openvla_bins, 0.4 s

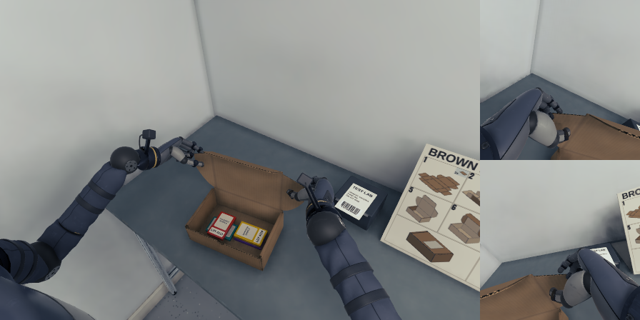R 153 73 794, -46 0 89, 78 -48 40, 20, tips 15 23 124, 15 72 125, 6 44 74, -10 40 66, -21 39 59. L -119 -7 910, 86 38 33, -3 70 -72, 18, tips 15 -23 124, 15 -69 125, 6 -43 74, -10 -40 66, -21 -39 60. Base. Camera 1655, -9 -71 -69

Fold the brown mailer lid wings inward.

128 128 128 128 128 128 29 128 132 128 128 125 128 128 128 128 128 128 128 128 128 128 128 128 128 128 128 128 20 128 123 128 128 132 128 128 128 128 128 128 128 128 128 128 128 128 128
